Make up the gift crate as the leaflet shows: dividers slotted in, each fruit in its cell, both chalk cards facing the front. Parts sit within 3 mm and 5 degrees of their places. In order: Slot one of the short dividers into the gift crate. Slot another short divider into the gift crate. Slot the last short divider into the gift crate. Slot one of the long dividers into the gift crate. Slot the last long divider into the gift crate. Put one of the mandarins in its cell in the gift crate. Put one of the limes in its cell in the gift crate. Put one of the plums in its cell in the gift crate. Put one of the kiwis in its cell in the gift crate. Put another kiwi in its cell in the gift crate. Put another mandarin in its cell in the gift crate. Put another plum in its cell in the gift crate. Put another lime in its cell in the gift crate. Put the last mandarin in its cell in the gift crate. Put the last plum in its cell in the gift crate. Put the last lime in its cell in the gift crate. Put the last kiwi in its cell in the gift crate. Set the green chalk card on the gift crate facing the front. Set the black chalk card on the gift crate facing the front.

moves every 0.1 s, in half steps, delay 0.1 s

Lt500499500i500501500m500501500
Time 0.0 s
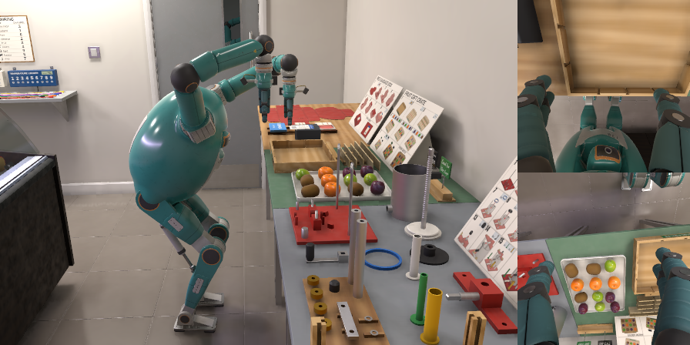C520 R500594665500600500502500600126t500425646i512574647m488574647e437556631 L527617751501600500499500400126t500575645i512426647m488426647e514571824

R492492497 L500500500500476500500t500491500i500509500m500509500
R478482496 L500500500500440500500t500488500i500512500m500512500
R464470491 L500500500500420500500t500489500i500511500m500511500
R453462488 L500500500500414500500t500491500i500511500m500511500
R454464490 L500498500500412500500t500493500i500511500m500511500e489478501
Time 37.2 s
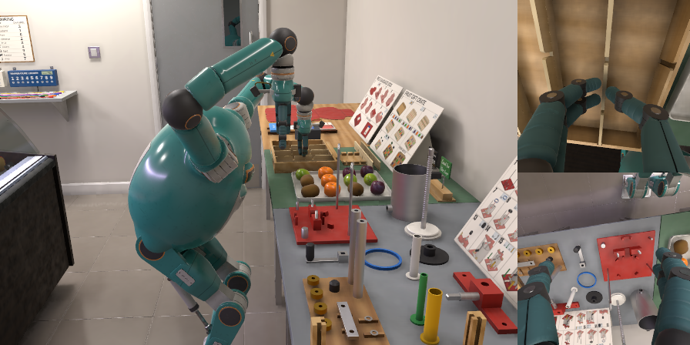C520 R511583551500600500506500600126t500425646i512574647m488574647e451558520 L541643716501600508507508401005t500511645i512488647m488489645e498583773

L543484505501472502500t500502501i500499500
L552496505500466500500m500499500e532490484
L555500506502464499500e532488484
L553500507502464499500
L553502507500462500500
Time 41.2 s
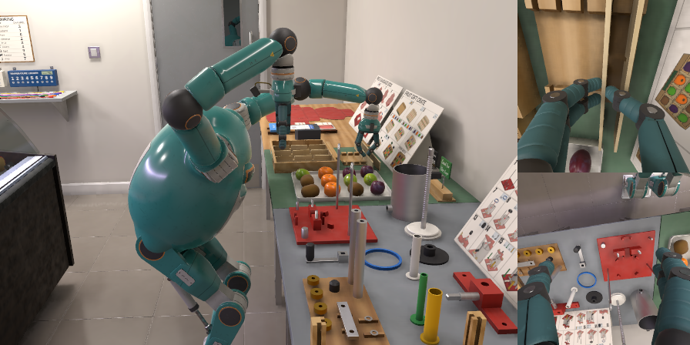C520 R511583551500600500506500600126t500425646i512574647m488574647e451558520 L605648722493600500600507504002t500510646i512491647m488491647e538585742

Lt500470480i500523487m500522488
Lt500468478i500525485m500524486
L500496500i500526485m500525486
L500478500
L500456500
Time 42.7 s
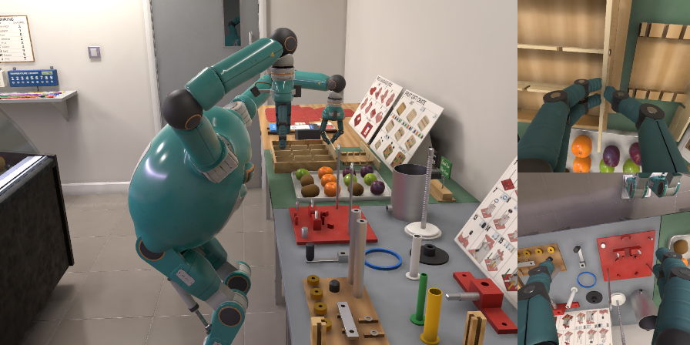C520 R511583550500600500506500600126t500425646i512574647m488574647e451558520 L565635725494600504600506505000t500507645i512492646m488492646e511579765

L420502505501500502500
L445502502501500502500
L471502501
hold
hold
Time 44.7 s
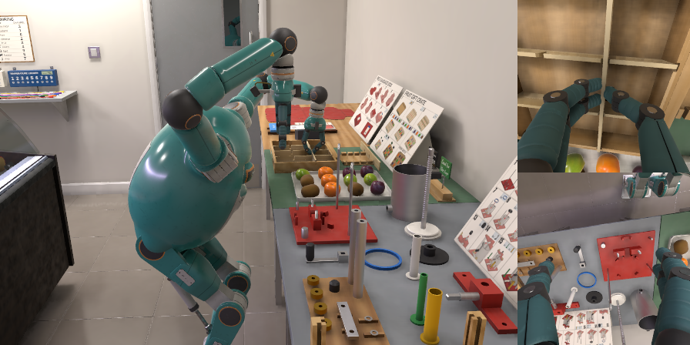C520 R511583551500600500506500600126t500425646i512574647m488574647e451558520 L550647726491600502599509505000t500507645i512492646m488492646e498583773

hold
Lt500470480
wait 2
Lt500484492i500514494m500513494
Lt500500499i500501500m500501500
Lt500501500i500499500m500499500
L500506500t500502500i500497500m500497500
Lt500502500m500497500
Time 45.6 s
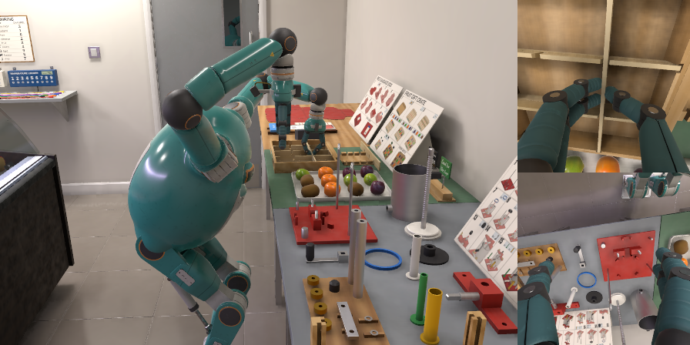C520 R511583550500600500506500600126t500425646i512574647m488574647e451558520 L550648726492600502600508505001t500509645i512491647m488490646e498583773

hold
Li500499500
Lt500502500i500499500m500501500
L500490500i500499500m500501500
L501472502t500502500i500499500m500500501
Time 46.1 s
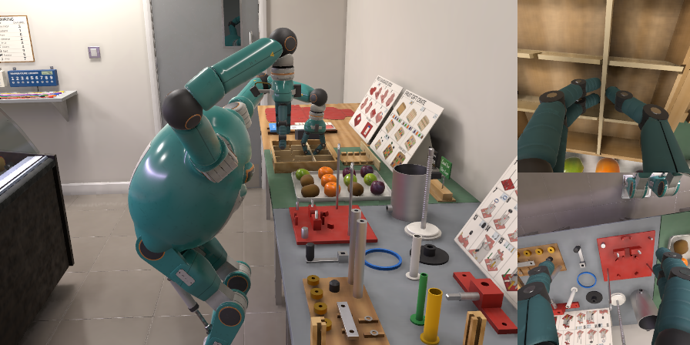C520 R511583551500600500506500600126t500425646i512574647m488574647e451558520 L550648726491600502599509505006t500512645i512488647m488488646e498583773

L512462501m500499500
L530466498m500499500
L555476497
L580490497e557484471
L595498496499502498500e566482462
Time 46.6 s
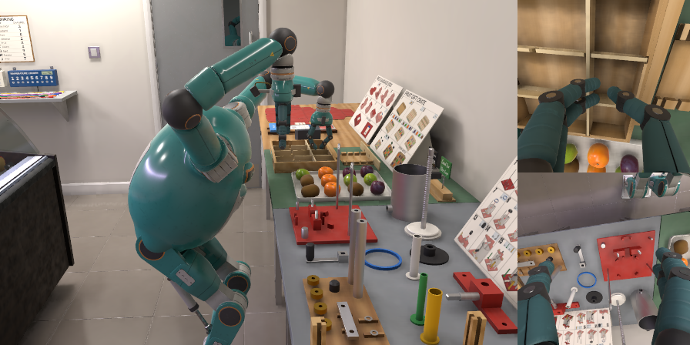C520 R511583551500600500506500600126t500425646i512574647m488574647e451558520 L559640726491600501599509505008t500513645i512488647m488487646e502581770

L598500494e567484456
L597502495499500498500
L597502497
L599502496
L597502495501500497500
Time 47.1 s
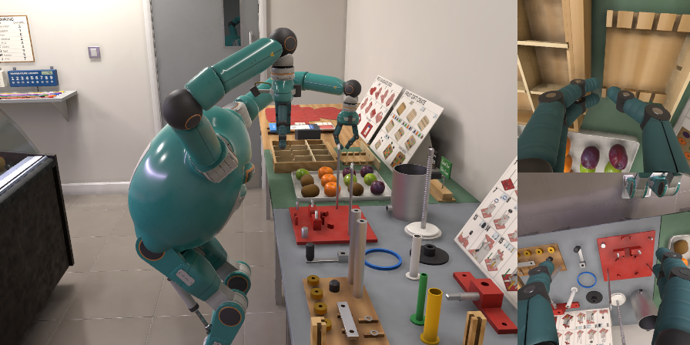C520 R511583551500600500506500600126t500425646i512574647m488574647e451558520 L588640724491600500599509505009t500513645i512487647m488487646e525579754

L597502495
L593502497500502496500
L577502496
L557502498
L536500500
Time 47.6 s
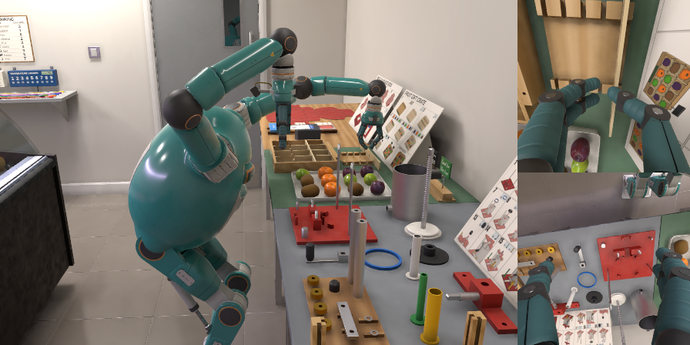C520 R511583551500600500506500600126t500425646i512574647m488574647e451558520 L610640723492600500600508504009t500513645i512487647m488487646e541584736

L516500501
hold
hold
L500518500
L499536498
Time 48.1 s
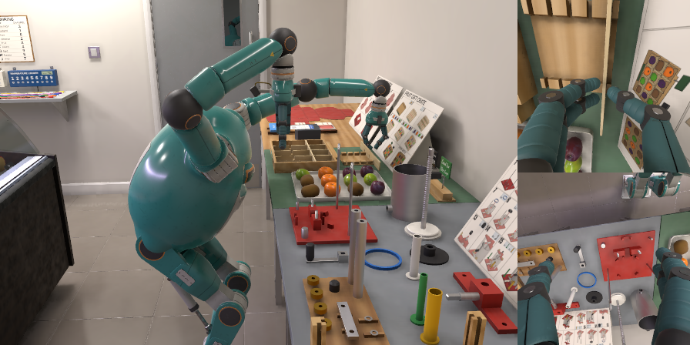C520 R511583551500600500506500600126t500425646i512574647m488574647e451558520 L612641723493600500600507504009t500513645i512487647m488487646e543585734

L499538498
L500530500
L500516500
L500506500
hold
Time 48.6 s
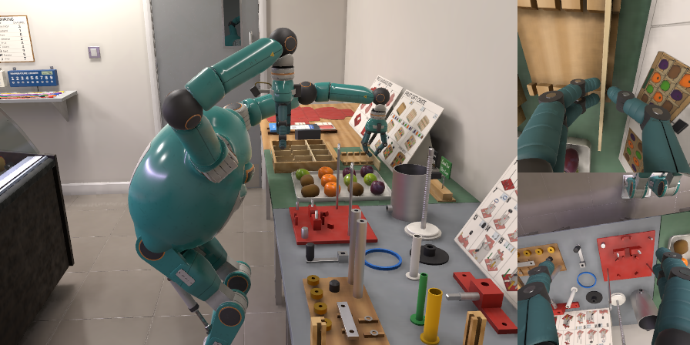C520 R511583551500600500506500600126t500425646i512574647m488574647e451558520 L612648723493600500600507504009t500513645i512487647m488487646e543588735

hold
Lt500497500i500505500m500504500
Lt500496500m500505500
Li500505500
Lt500496501i500506500m500505500
Lt500495498i500505498m500504498
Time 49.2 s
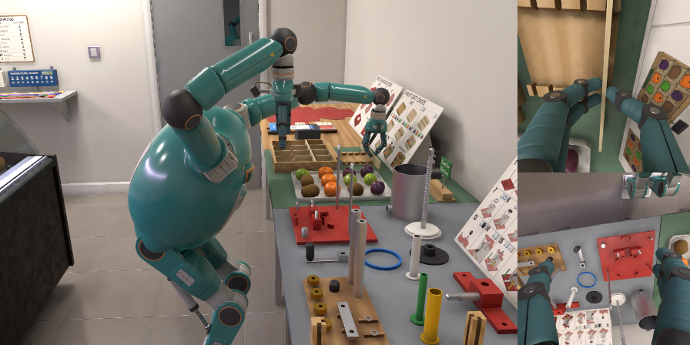C520 R511583551500600500506500600126t500425646i512574647m488574647e451558520 L612648723493600500600507504002t500511646i512491647m488491647e543588735

Lt500483491i500514493m500513494
Lt500472482i500523487m500522488
Lt500469479i500525485m500524486
L500496500i500526485m500525486
L500480500
L500460500
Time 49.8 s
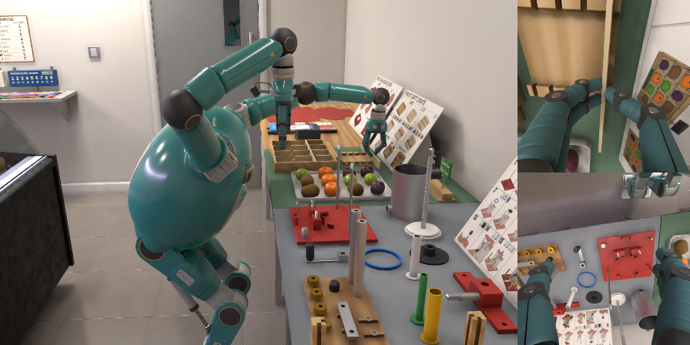C520 R511583551500600500506500600126t500425646i512574647m488574647e451558520 L612648723493600500600507504000t500508644i512493647m488493646e543587735

L497440499
L488432499e488462499
L458454501
L428482504
L411498506501498502500
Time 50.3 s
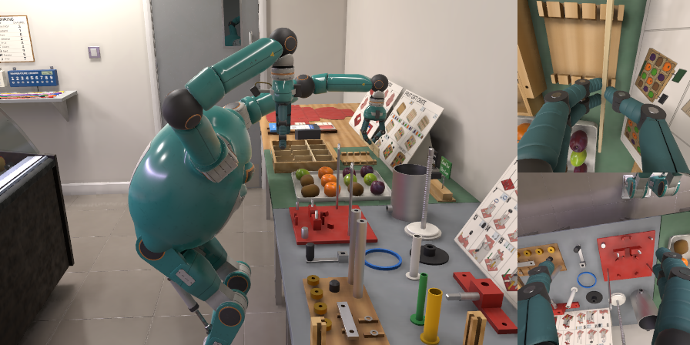C520 R511583550500600500506500600126t500425646i512574647m488574647e451558520 L606634723493600500600507504000t500508644i512493647m488493646e535579742

L403500503
L399502500501500502500
L397502501
L398502503501500502500
L398502503503500501500
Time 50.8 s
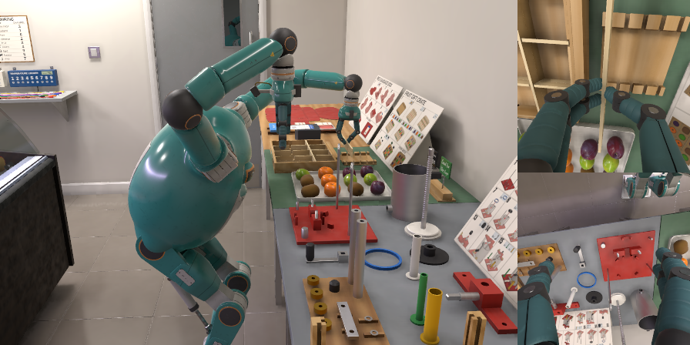C520 R511583550500600500506500600126t500425646i512574647m488574647e451558520 L582634724494600502600506504000t500508644i512493647m488493646e520577758

L398500503
L398500503502500504500
L398502503
L400502502
L403502503501500502500
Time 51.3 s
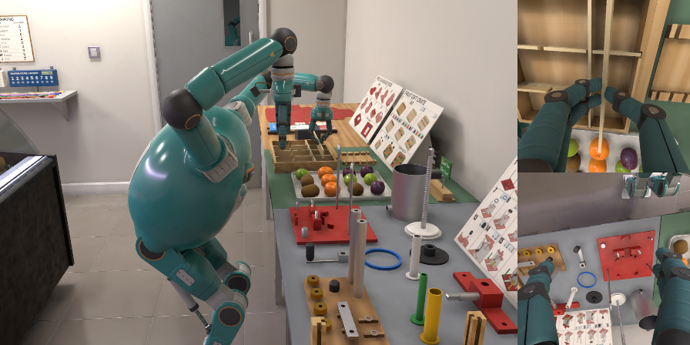C520 R511583551500600500506500600126t500425646i512574647m488574647e451558520 L554635725493600504600506504000t500508644i512493647m488493646e501580771

L407502503
L425500503501500502500
L445500502e463522512
L469500500e480516506
L489500501501500502500
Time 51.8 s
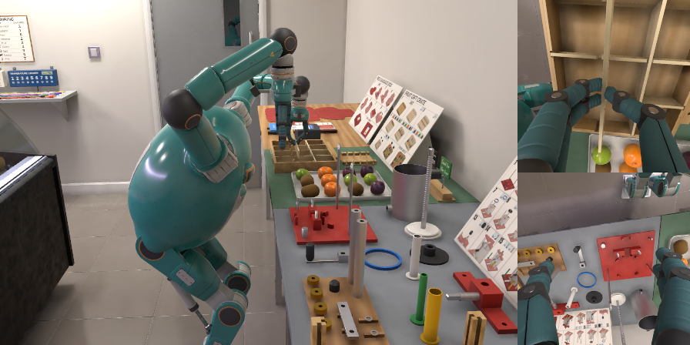C520 R511583551500600500506500600126t500425646i512574647m488574647e451558520 L531635726494600505600506504000t500508644i512493647m488493646e484587777

hold
L502500499
hold
L499502498501500502500
L497508499503498505500
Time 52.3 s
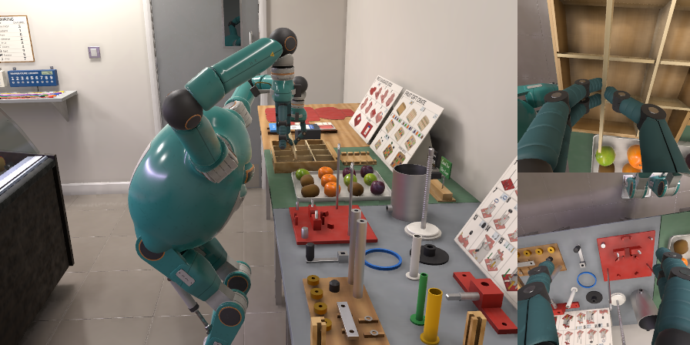C520 R511583551500600500506500600126t500425646i512574647m488574647e451558520 L530635726493600505600507505000t500508644i512493647m488493646e484586777

L499512498
L500512496501500502500
L499510494
L500510496
L501512497498500501500
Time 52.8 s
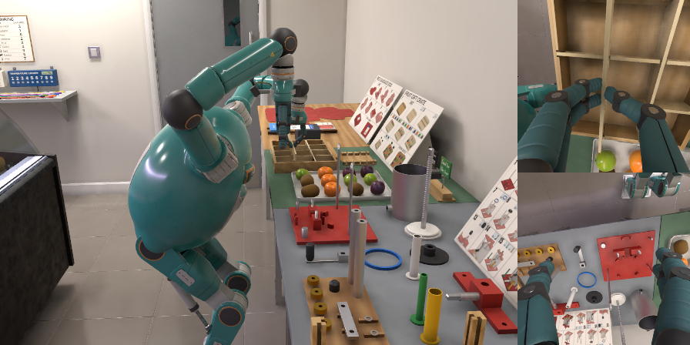C520 R511583551500600500506500600126t500425646i512574647m488574647e451558520 L530638725490599507599510505000t500508644i512493647m488493646e486586776

L500516500496500500500
L499520503493500499500
L499524503493500499500
L499524503
L498524501
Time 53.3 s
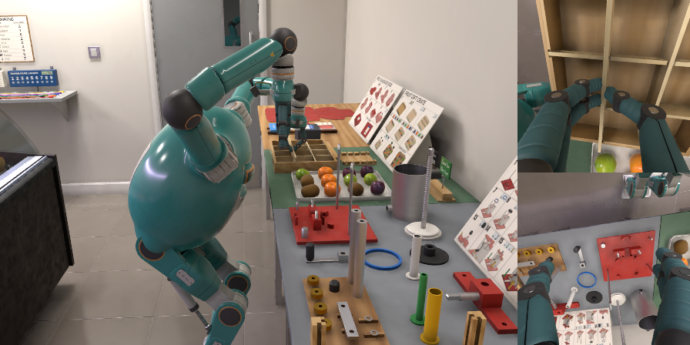C520 R511583550500600500506500600126t500425646i512574647m488574647e451558520 L530644725490599502599510505000t500508644i512493647m488492646e483587777

L500522500
L500518500
L500510500
hold
Lt500472481i500527484
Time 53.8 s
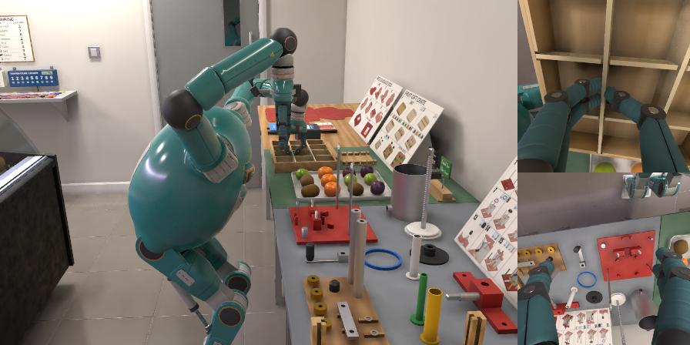C520 R511583550500600500506500600126t500425646i512574647m488574647e451558520 L530648725490599502599510505000t500508644i512493647m488492646e484587777

hold
Lt500474484i500524486m500523488
Lt500488494i500512495m500511495
L500504500t500501500i500499500m500499500
Lt500502500i500498500m500498500
L500502500t500502500i500497500m500497500
L500494500t500503500i500497500m500497500
L500480500t500510500i500489500m500490500
L500460500t500520500i500482499m500482500
L500444500t500525501i500476500m500477500
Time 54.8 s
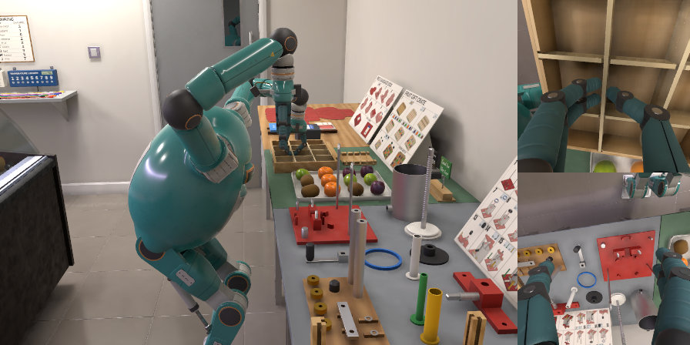C520 R511583551500600500506500600126t500425646i512574647m488574647e451558520 L530646725490599502599510505008t500513644i512488647m488488646e483587777

L501442502t500518501
L501448502m500489500
L500466500m500495500
hold
hold
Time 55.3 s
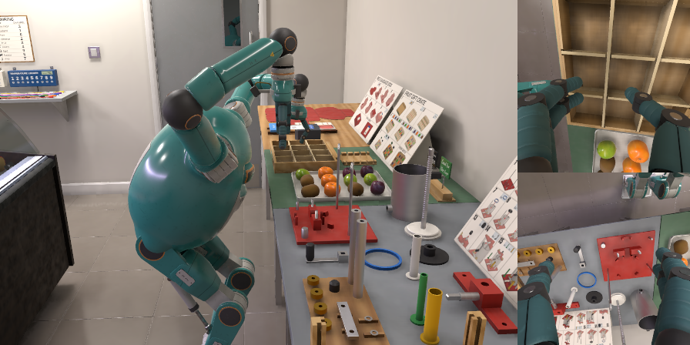C520 R511583551500600500506500600126t500425646i512574647m488574647e451558520 L530633725490600502599510505054t500537646i512465647m488465646e484586777

hold
hold
hold
B497495500
B494488501
B491480501
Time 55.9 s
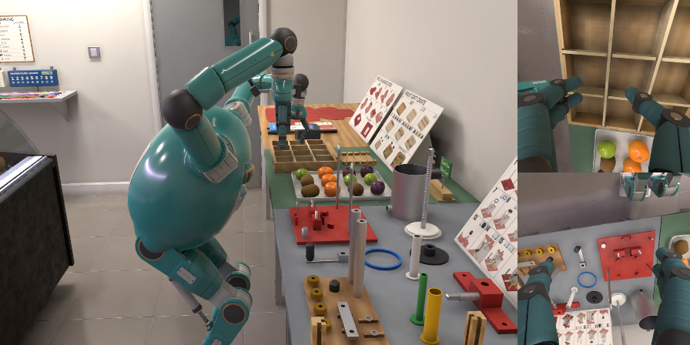C520 R511583550500600499506501600126t500425646i512574647m488574647e451558519 L529633725490599502599510505055t500537646i512464647m488464646e484586776

B488474501
B485470501
B484468501
B485468501
B486471502
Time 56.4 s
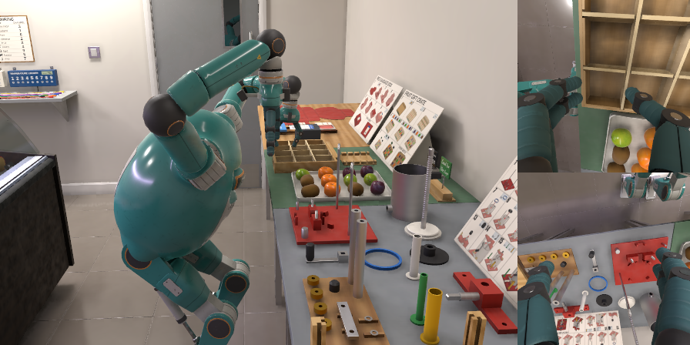C520 R502583535500600500506500600126t500425646i512574647m488574647e443558506 L520633710490599502599510505055t500537646i512464647m488464646e475586763

B488475502
B491481501
B495488500
hold
hold
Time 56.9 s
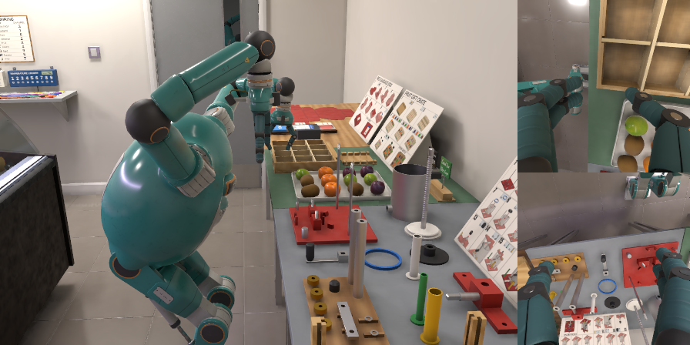C520 R497583524500600500505500600126t500425646i512574647m488574647e437558493 L514633699490599502599510506055t500537646i512464647m488464646e468586751

hold
L500500500
hold
hold
hold
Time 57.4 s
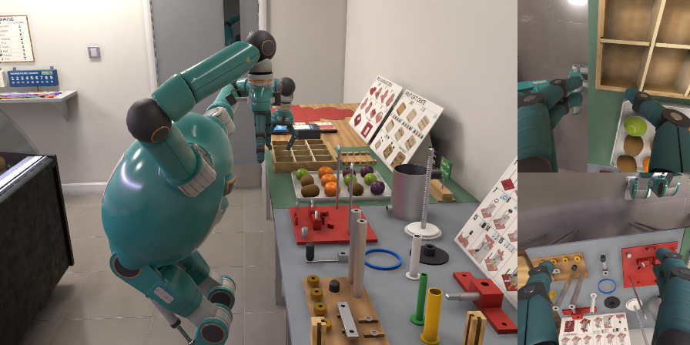C520 R497583525500600500505500600126t500425646i512574647m488574647e438558494 L515633700490599502599510506055t500537646i512464647m488464646e468586751

hold
Lt500505500i500493500m500480500
Lm500483501
Lm500476498
Lm500475495
Lm500475494
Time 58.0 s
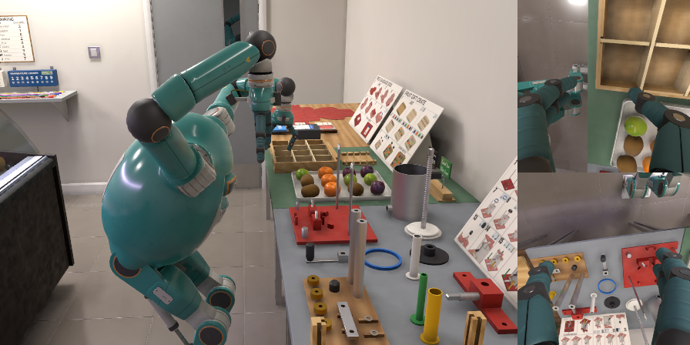C520 R497583525500600500505500600126t500425646i512574647m488574647e438558493 L514633700490599502599510506073t500541646i512458647m488444647e468586751

Lm500478494
Lm500484495
Lm500487495
Lm500489496
Lm500491496
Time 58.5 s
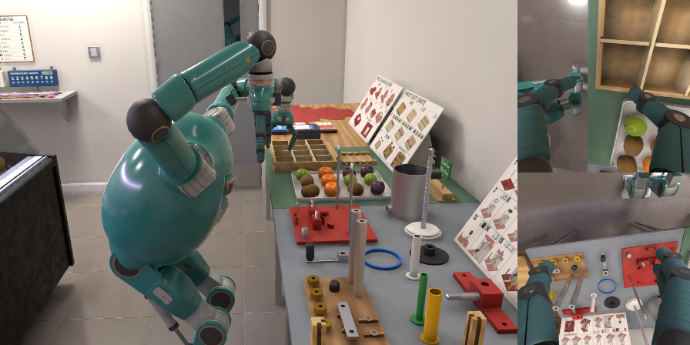C520 R497583525500600500505500600126t500425646i512574647m488574647e438558493 L514633700490599502599510506088t500541646i512458647m488415639e468586751

Lm500492496
Lm500492496
L504500498500502500500m500492496
L519500488499508498500m500493496
L537502476499516498500m500494495
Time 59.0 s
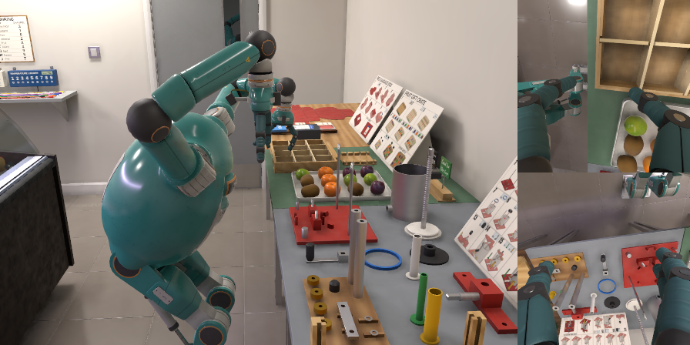C520 R497583525500600500505500600126t500425646i512574647m488574647e438558493 L516633699491600502600509503095t500542646i512458647m488401632e470585750

L557504462498524496500
L571504454497532495500
L580502450499536494500t500499500
L581504447497536495500
L581504447496536493500
